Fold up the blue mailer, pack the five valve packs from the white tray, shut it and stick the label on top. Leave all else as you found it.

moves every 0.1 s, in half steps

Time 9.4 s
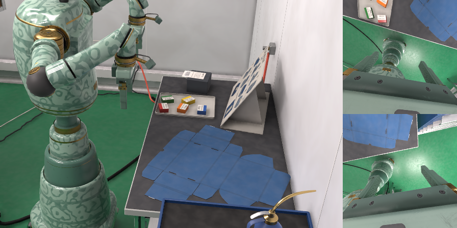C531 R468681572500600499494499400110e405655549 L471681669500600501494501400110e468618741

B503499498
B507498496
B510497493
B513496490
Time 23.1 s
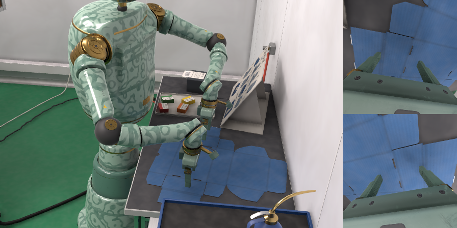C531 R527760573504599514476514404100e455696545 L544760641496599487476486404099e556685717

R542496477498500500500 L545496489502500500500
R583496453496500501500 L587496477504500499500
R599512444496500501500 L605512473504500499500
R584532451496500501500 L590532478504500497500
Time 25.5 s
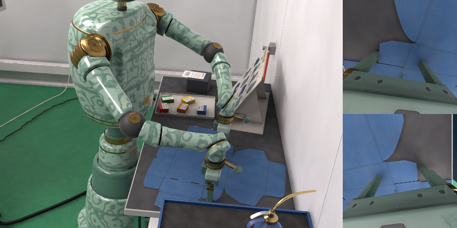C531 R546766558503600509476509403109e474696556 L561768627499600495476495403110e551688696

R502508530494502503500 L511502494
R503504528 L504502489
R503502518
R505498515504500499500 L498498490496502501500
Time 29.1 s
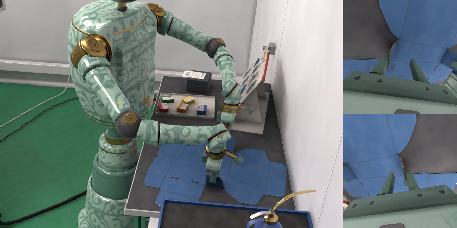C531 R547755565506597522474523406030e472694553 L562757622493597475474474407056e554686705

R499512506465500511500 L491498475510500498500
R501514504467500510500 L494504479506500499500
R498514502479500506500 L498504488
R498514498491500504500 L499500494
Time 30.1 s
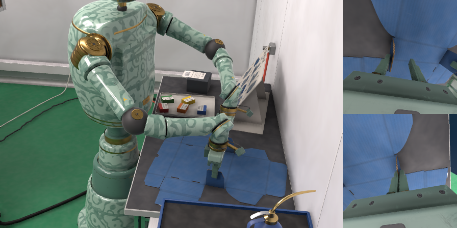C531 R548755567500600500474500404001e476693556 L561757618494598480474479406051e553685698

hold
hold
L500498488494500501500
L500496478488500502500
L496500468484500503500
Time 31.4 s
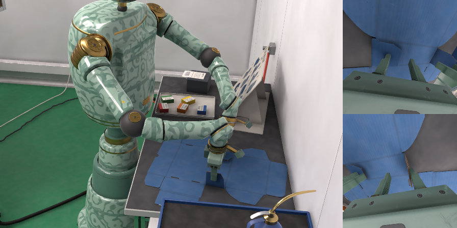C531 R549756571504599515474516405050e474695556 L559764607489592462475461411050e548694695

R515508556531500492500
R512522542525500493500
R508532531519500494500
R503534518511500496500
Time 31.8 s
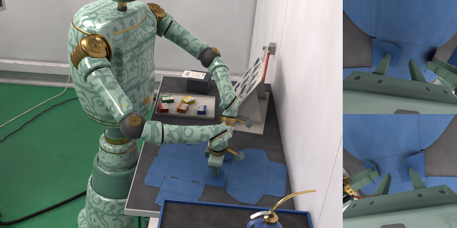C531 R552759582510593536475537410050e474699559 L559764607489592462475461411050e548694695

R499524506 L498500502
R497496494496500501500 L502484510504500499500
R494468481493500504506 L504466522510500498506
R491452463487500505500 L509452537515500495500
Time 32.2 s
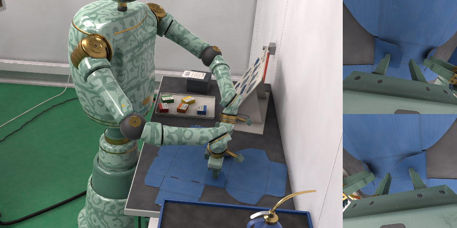C531 R551759581510593535475537410055e474699559 L559761609490593465475464410056e550691697

R484452448479500506514 L512452553519500494514
R482462438475500507500 L517462564525500493500
R473474436475500507512 L512474571525500493512
R441484459483500505500 L470484567520500496500
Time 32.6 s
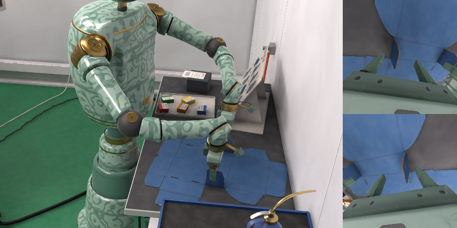C531 R548752571506597522474522406081e472693553 L562753619495597478474477406082e555684702

R406490488491500504512 L424490562512500498512
R385496504 L397498557e510488541
R382502509496500503506 L395502557504500499506e507492535
R383510509496500503500 L397510557506500501500e501502526
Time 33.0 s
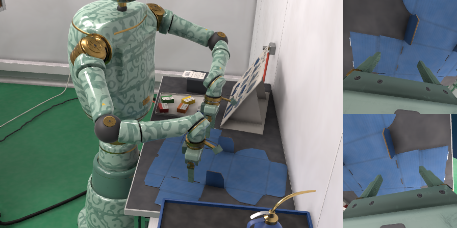C531 R526750568505599514473515405099e453692542 L544752633497599485474484405100e557681711

R385516508496500503500 L399516557
R385520508 L397518555506500501500
R388526510498500502500 L399524555
R402548509496500503500 L413548544504500501500
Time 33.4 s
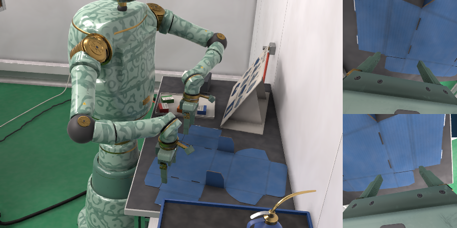C531 R502754569504599511473512404099e433689537 L523756644497599488474488404100e556684714

R424568507 L433570534504500499500
R458562504498498502500 L463562518
R484542501 L487540507
R498520500 L498518500
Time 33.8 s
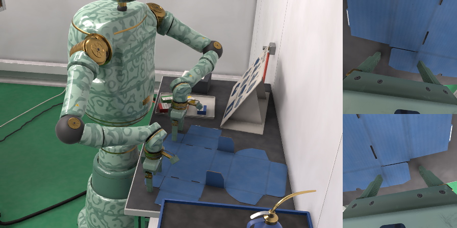C531 R492766570503599510474510404099e426691538 L514767649498599490474489404100e552693714

hold
hold
R502506530498500502511 L489508474504500501510
R505508554494502503500 L478508451506500501500
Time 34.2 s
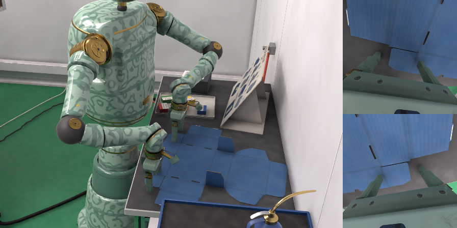C531 R492766572502600507474508404110e427692539 L514768647498600493474493404109e552693710

R504506552 L476506452502502500500
R499500496500500500500 L500500500500500500500
hold
hold
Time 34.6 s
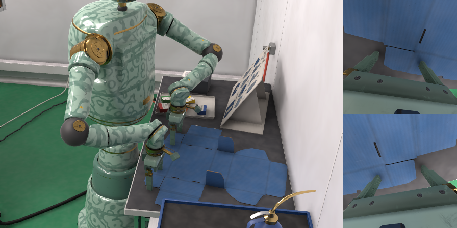C531 R492767574502600505473505404110e429694540 L513768645499600496473496404110e551693706

hold
hold
R505502513502500500500 L498502488
R509504523504500499500 L493502475498500500500
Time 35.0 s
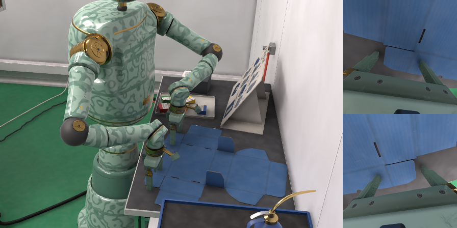C531 R493767575502600505473505404110e429694540 L513768645499600496473496404110e551693706

R509504527 L493502473496502501500
R508502521 L494502481
L498500488
R504500509504498499500 L498498492
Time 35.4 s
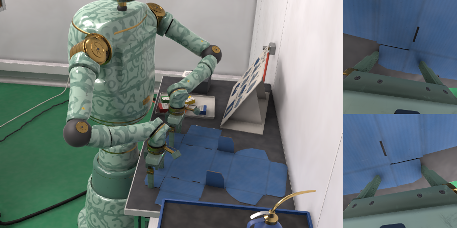C531 R494767578501600505472505404110e431695541 L512768642499600496473496404110e550693703

R504490509 L498490492
R504480511 L498480492
R503470516 L496468489
R504464520506500499500 L495462485494500503500
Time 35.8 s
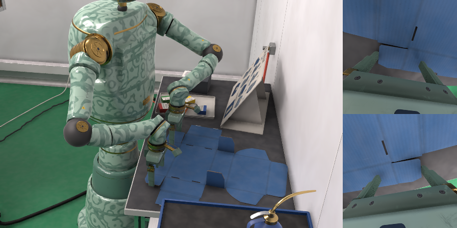C531 R494763578501600505473505404110e431694540 L512765641499600496473496404110e551691702

R507460525510500498500 L493458477491500504500
R510460531513500495500 L491458473488500502500
R511462537515498495500 L490458467486500503500
R512466538515498495500 L489464465485500505500
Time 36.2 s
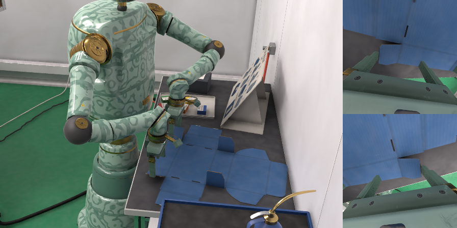C531 R495755581502600509473509404110e432691538 L511756638498600492473492404110e553687700

R512474538515498495500 L489472465485500505500
R510480531517498495490 L491478475485500505490
R499482496521500494500 L502480508481500506500
R489484465523500493500 L512482538479500506500
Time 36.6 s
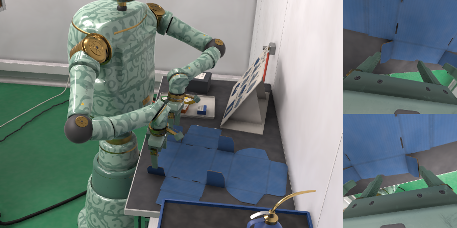C531 R496749585504598518473518405100e432689537 L510750635495598483473482405100e554686703

R491486465 L511486537
R495492487506500497500 L502494518494500501500
hold
hold
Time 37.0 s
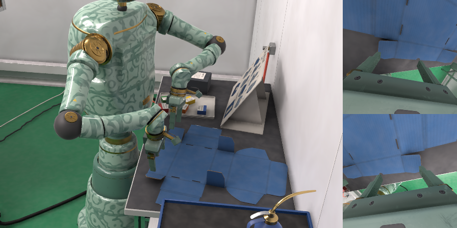C531 R495748580507597524474525407100e426685536 L511749639494597477473476407100e555686712

hold
hold
hold
hold
hold
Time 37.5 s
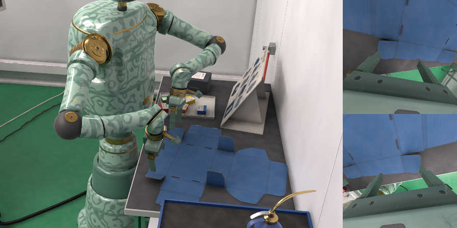C531 R495748580507597524474525407100e426685536 L511749639494597477474476407100e555686712

L500500502
hold
hold
hold
R495518474508498498490 L510518531492500502490
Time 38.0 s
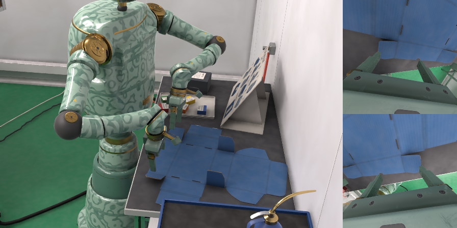C531 R495748580507597524474525407100e426685536 L511749640494597477474476407100e555686712

R491538453515498495485 L519538555485498505485
R490552461515500495500 L516552548485498505500
R495554487509500496480 L505554517490500502495
R502538510504500499500 L495538487494500501500
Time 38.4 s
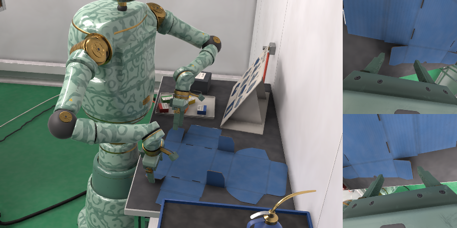C531 R493757574509594533475534409080e421686537 L514758648491594468475467409080e551693728

R507516525502500500495 L492514471498500500495
R508494529498500500500 L493492473502500500500
R507482525494500501487 L492482479504500499487
R507480523492500502500 L492480479507500496500
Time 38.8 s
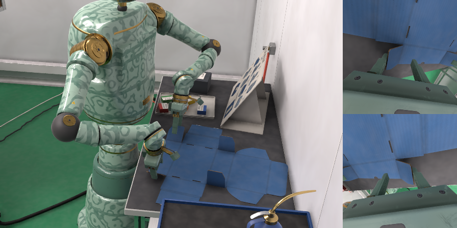C531 R495758579509594532475533409062e424688537 L512759642491594468475467409062e551694722

R506486521487500505468 L493484477511500496494
R503496518477500507500 L493490475514500497500
R501506514469500510468 L491496473514500497494
R499510506465500511500 L491500475509500496500
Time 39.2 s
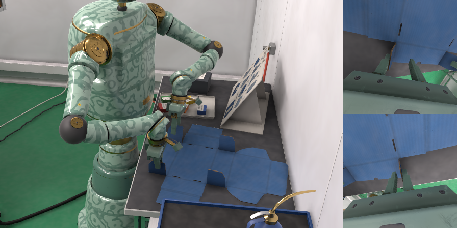C531 R496756582504598517474518405003e430691538 L511756637494597477474476406050e552692711

R500508502465500511500 L492504479506500499500
R502510500477498507500 L495504487502500500500
L499500494
R499510496
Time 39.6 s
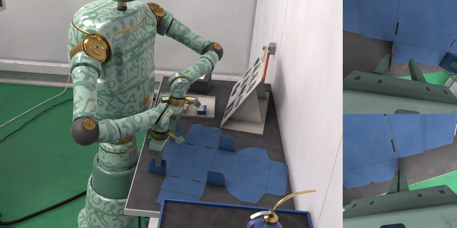C531 R496756583500600501474501404002e437693540 L510757635495598480474479406050e552692705

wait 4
L502500498
hold
hold
hold
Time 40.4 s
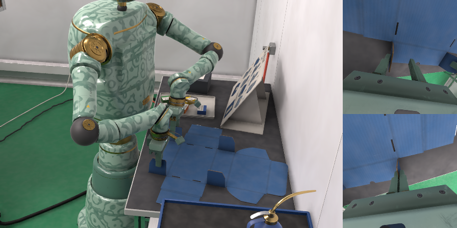C531 R496756583500600501474501404002e437693540 L510757634495598480474479406050e552692706

L502496489494500501500
L500494478489500504500
L496500468485500505500
L492508461483500505500
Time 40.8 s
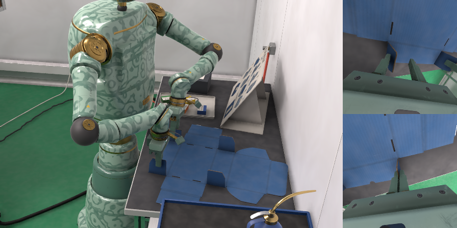C531 R496756583500600501474501404002e437693540 L510756631492596473474472407050e551693706

L490520461482500503500
R499510496500500500520 L492530469484500503500
R502508498508500498500 L496534480488500502500
R504502507519502494525 L498532488
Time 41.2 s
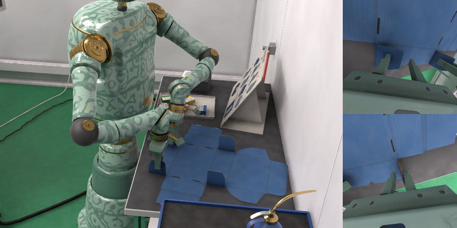C531 R496757582500600503474503404022e436694540 L508762624490593464475462411050e547700707

R511490535527502491500 L499520496496500501500
R518486560533500490508 L498508500
R521494565533500490500
R517506556529500490500
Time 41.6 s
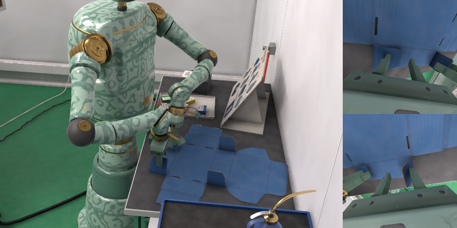C531 R499756592507597524474525407050e434695540 L508764623490592462475461412050e546701708

R512522542525500493500
R508532531521500494500
R503534518
R500524508 L498500502
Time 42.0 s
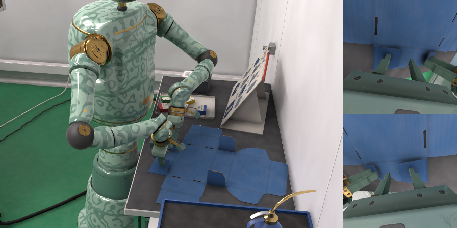C531 R501761599511592538476539411050e433699543 L508764623490592462475461411050e546701708

R497496494498500500500 L500484510504500499500
R495470483493500504506 L504464522510500498506
R491454463485500505500 L509452537516500497500
R486452448481500506514 L514454552519500494513
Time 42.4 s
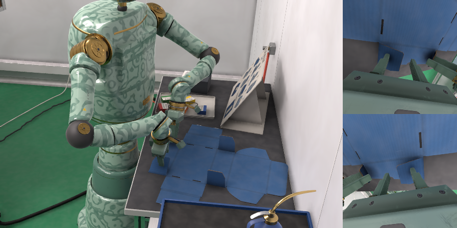C531 R500757595509594533475534409055e433696541 L509758628491594468475467409056e549697708

R485460436477500507500 L512468563525500493500
R495474432475500509510 L508484564527500493497
R536496446477500509500 L499500545526500487500
R578514462481500506510 L491512524522498479500
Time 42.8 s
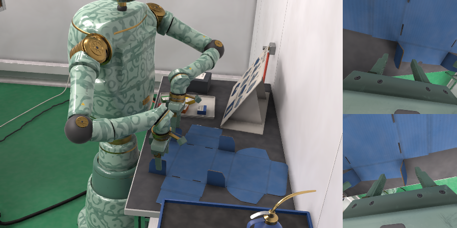C531 R499751583505598518474519405079e435691538 L511754638496598482474482405062e553689707

R601524472483500505500 L484518511522498475500
R601530472485500505510 L483516509518498476500
R590544472484500503500 L489508506511500484500
R577552475484500503500 L494502503505500495497
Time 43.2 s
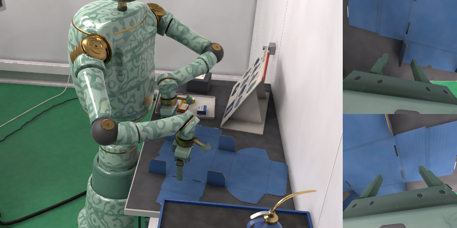C531 R521759576500600506473506404099e454696545 L508757641513599496473500404062e550688694

R546538487
R520514496496500499500
hold
hold
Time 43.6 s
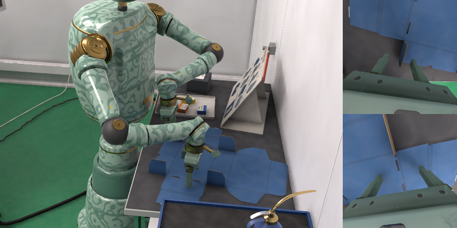C531 R527764574499600501473501404099e460698549 L508757641513599497473500404059e550687693

hold
hold
hold
hold
L496500503
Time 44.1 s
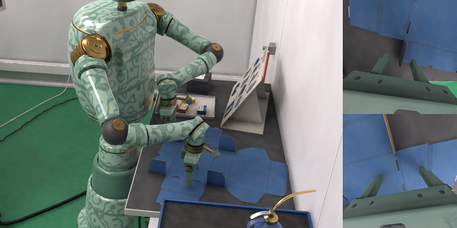C531 R528764574500600501473501404099e460698549 L508757641513599497473500404059e550687693

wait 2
L498498500
hold
R498502500500500500505 L500498500500500498461
R498512498498500500500 L500500498
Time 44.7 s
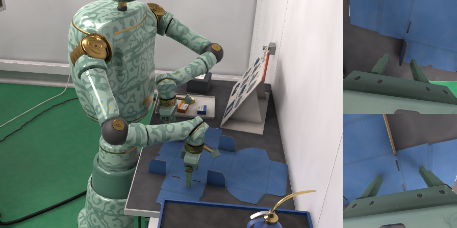C531 R527764574500600501473501404099e460698549 L508757641513599497473500404047e550687693

R496524499 L499500496498500498500
R496524501 L499500496
R498518500
R498514500498500500500
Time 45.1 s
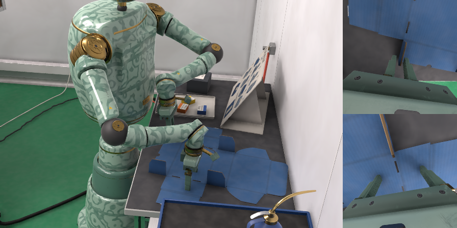C531 R527767574500600500473501404104e459700550 L507757641514599495473499404020e550688693

L502500500500500500480
hold
hold
hold
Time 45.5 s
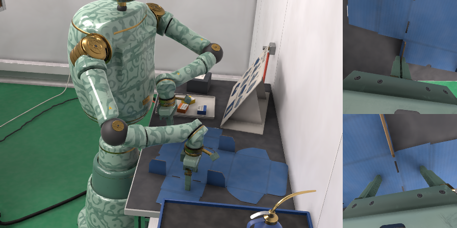C531 R527767574501600500473500404104e459700550 L507757640514599495473499404002e550688693

hold
hold
L504494499504500509507
L510490498508500521500
L518486497513500536500
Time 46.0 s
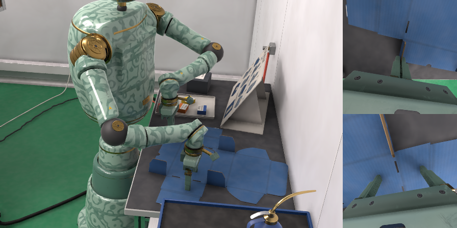C531 R527767574501600500473501404104e459700550 L508756640507600497472499404002e551687695

L526482495516500548500
L533482491517500556507
L537482489515500558500
L540486486515498554500
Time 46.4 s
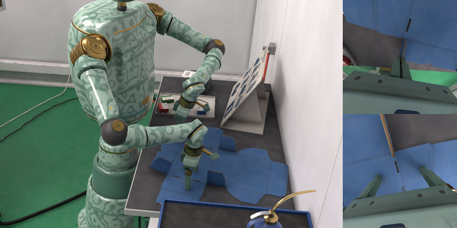C531 R527767574501600500472500404104e459700550 L513753639467594510472500404003e553687701

L544492485513498546500
L546498485512498542500
L546504485510498539500
L546512485505498524500
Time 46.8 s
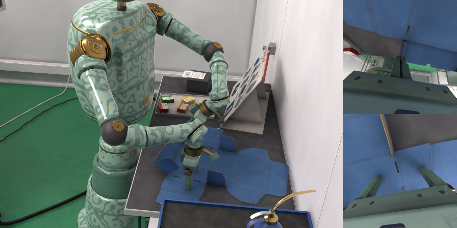C531 R527767574501600500472500404104e459700550 L521751637437575518473500404003e551689696

L546520485
L544528485
R498514498498498500500 L540532486496500493500
R498512498496498491500e480514502 L531532490
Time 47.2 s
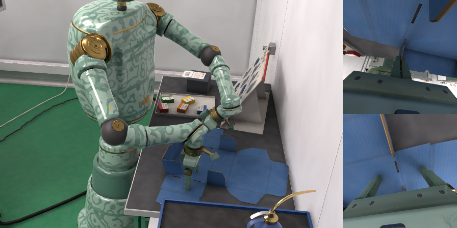C531 R527767574501600500472501404104e459700550 L530755635434573518473500404003e548690690

R498512498492498479500 L523530491498500490500
R497512496488498472500 L513522495
R495512497488498468500 L506512497497500496500
R495512497487498466500
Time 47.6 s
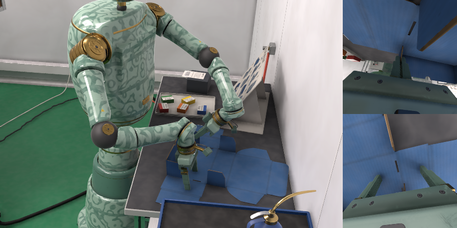C531 R527766574522597495473501404104e450702548 L533758634437575518473500404003e546691688

R495512497488500468500
R495514497488500470500 L502506498
R495514497489500474500 L502504498499500496527
R495514497493500485500 L498500498498500490500
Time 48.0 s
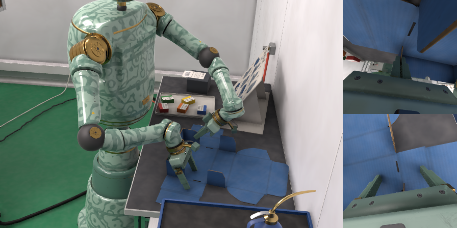C531 R527765575543589489473501404104e440704547 L533758634437575517473500404003e546691688

L504494497495500483540
L537484489490500467520
L577480477487500454500
L604488469486500450500
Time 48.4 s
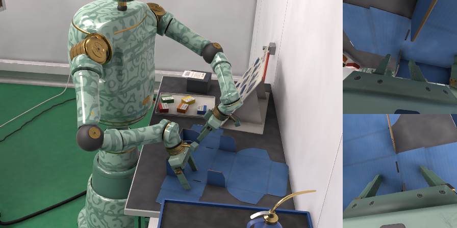C531 R527765574546588488473501404105e439704547 L541756631455589512473500404050e550686692

L615500465487500454497
R493516497495500497500 L621508464489500465500
L617512463494500479497
L577510477498498488500
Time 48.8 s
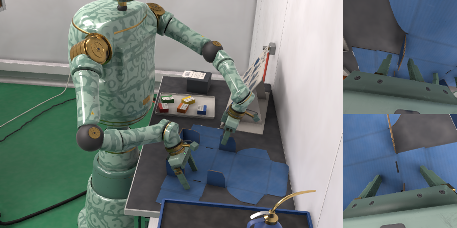C531 R527765574546588487473500404105e439704547 L565757625478597506473499404044e548683684

L529504490499498494497
hold
hold
hold
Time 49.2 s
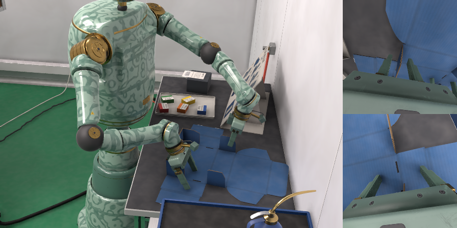C531 R527765574546588488473501404105e439704547 L569757624481598505473499404041e547683682

hold
hold
L500502498
hold
hold
